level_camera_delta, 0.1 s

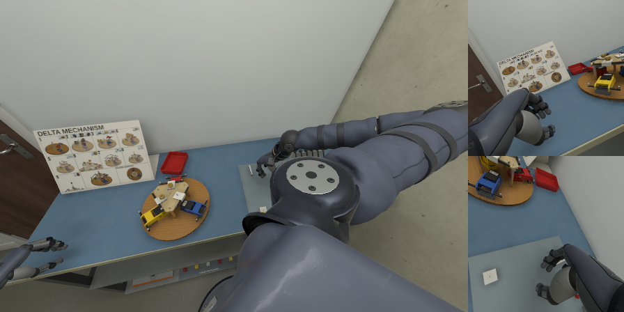R 147 550 412, 21 96 -20, -70 29 65, 30, tips 15 24 124, 23 69 125, 6 69 125, -10 40 66, -21 39 59. L -545 561 120, 27 88 38, 19 34 -92, 20, tips 15 -30 124, 21 -64 126, 4 -64 125, -12 -65 122, -27 -67 110. Base. Head -55 46. Camera 662, 0 72 70, 100 0 0

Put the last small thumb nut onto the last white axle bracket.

R551508496501481501501t500500500i500500500m500500499r500500500l500500500 L500500500500500500499t500500500i500500500m500500500r500499500l500499500 B500500500
